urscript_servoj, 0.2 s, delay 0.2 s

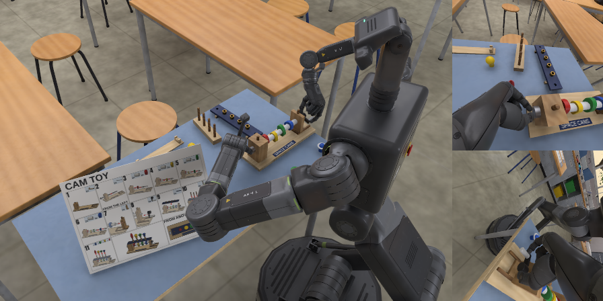R joints 85 78 -107 106 -65 78 25, 305 -339 817, 24 33 -91, -95 25 -16, 26, tips 15 20 124, 15 77 125, 7 45 63, -10 43 56, -22 42 51. L joints 62 33 -85 107 54 -47 89, 402 -43 814, -36 -61 -71, -93 14 35, 0, tips 13 -39 124, 16 -55 126, 6 -43 74, -10 -40 66, -21 -39 59. Torso joints 278. Base. Camera -96 866 1878, 38 -59 -72, -84 -54 0
servoj([1.4813, 1.3593, -1.8618, 1.8560, -1.1278, 1.3544, 0.4406]) # right
rq_move(186) # right
set_thumb([0.015, 0.020, 0.124]) # right
set_index([0.015, 0.077, 0.125]) # right
set_middle([0.007, 0.045, 0.063]) # right
set_ring([-0.010, 0.043, 0.056]) # right
set_little([-0.022, 0.042, 0.051]) # right
servoj([1.0866, 0.5813, -1.4901, 1.8661, 0.9421, -0.8215, 1.5581]) # left
rq_move(255) # left
set_thumb([0.013, -0.039, 0.124]) # left
set_index([0.016, -0.055, 0.126]) # left
set_middle([0.006, -0.043, 0.074]) # left
set_ring([-0.010, -0.040, 0.066]) # left
set_little([-0.021, -0.039, 0.059]) # left
set_torso([0.278])
set_base([0.000, 0.000, 0.0000])

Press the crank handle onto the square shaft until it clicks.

servoj([1.4779, 1.3441, -1.8587, 1.8649, -1.1285, 1.3431, 0.4618]) # right
rq_move(225) # right
set_thumb([0.016, 0.036, 0.121]) # right
set_index([0.017, 0.060, 0.122]) # right
set_middle([0.007, 0.044, 0.063]) # right
servoj([1.0852, 0.5791, -1.4903, 1.8660, 0.9395, -0.8212, 1.5612]) # left
set_thumb([0.017, -0.037, 0.125]) # left
set_index([0.017, -0.056, 0.126]) # left
set_ring([-0.010, -0.040, 0.065]) # left
